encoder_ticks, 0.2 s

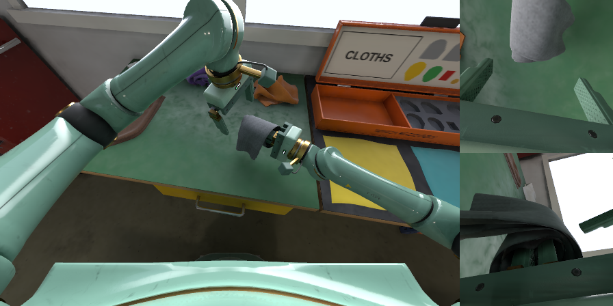R joints 33 49 -54 117 142 0 174, 493 -73 906, 58 81 -3, 0 3 100, 6. L joints 79 10 -59 99 113 -132 -2, 496 -20 968, 16 -22 -96, -78 57 -25, 109. Torso joints 260. Base. Head 0 57. Camera 169 0 1281, 54 0 -84, 0 -100 0
2426,2609,1439,3381,3659,2045,4022,6,2952,2162,1380,3178,3329,546,2020,109,260,0,0,2048,2049,2699

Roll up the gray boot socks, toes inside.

2427,2609,1438,3381,3660,2046,4023,0,2940,2137,1345,3201,3251,552,2059,109,260,0,0,2048,2050,2698
